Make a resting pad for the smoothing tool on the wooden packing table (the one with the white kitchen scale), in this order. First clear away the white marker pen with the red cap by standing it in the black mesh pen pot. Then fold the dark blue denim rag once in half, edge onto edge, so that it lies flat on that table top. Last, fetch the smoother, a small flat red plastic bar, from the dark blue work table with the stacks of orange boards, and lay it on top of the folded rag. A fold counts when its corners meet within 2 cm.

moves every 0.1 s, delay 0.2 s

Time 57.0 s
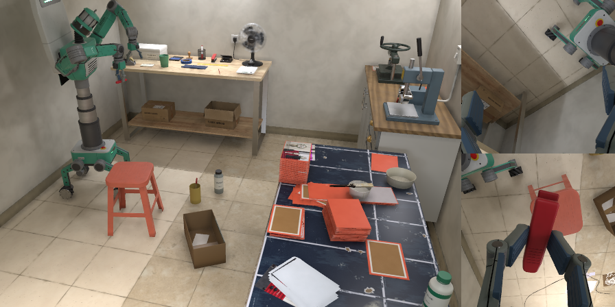C528 R313716936500600500588500452023e273652863 L309709999499600500438499421116e262620999

B548515572
B550516575
B552517578
B554518580
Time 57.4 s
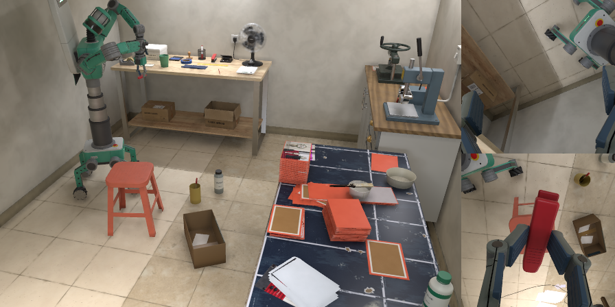C528 R344716967500600500596500472023e321652887 L317709999500600500456499410116e258621999

B555518582
B555518583
B555518583
B556518583
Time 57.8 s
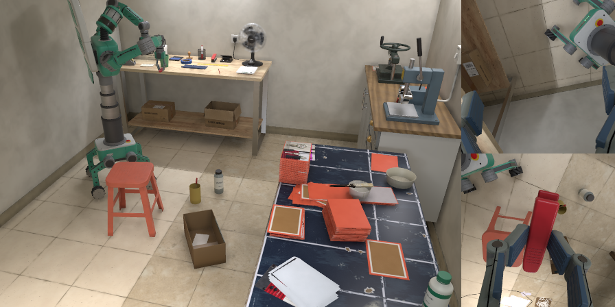C528 R371716999500600500600500497023e368652927 L319709999500600499480499402116e248621999

B555518583
B554517581
B552517579
B551516577
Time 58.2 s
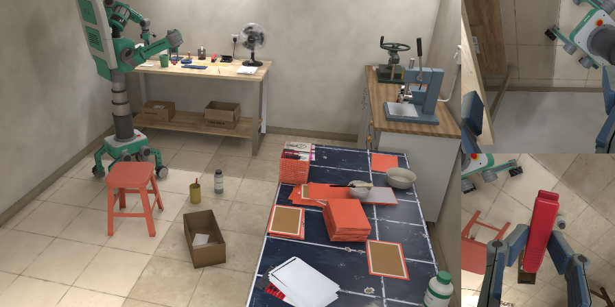C528 R387716999500600500598500522023e405652977 L313709999500600499505499400116e235621999

B549516573
B546515569
B543513565
B540512560
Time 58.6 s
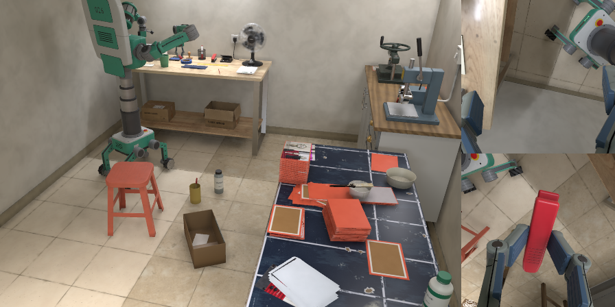C528 R390716999500600500590500543023e426652999 L300709999500600499527499404116e221620999

B537511554
B532509548
B528508542
B524507536
